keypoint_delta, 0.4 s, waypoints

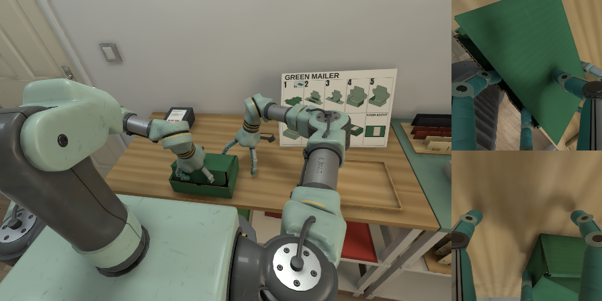R -6 668 654, -25 97 -3, -51 -16 -84, 141, tips 0 -79 147, 68 39 147, -68 39 146. L -158 604 540, 7 96 28, 22 -29 93, 82, tips 0 50 147, 42 -26 147, -41 -25 147. Base. Camera 1506, -8 69 72, 99 11 0

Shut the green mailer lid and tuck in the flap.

R500500501500501504501499494t500500500i500500500m500500500 L512494554474560392468452370t500503500i505499500m495499500 B500500500
